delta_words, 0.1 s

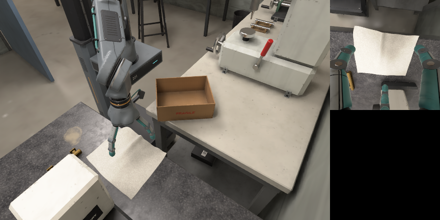R -141 574 419, -1 100 -6, 47 -5 -88, 142, tips 0 -80 146, 70 40 147, -69 40 147. Camera 771, -2 73 68, 100 3 0

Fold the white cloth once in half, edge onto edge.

R right 8 up 4 away 11 tipnear 4 cw 11 close 1t500500500i500500500m500500500
